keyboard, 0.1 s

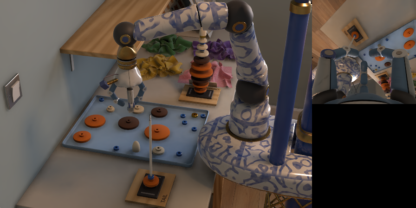R -93 859 1340, 0 100 0, -20 0 98, 28, tips 0 -22 133, 19 11 133, -19 11 133. Base. Camera 1184, 0 54 84, 100 1 0

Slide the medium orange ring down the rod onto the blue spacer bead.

> a12 f14 w8 x1
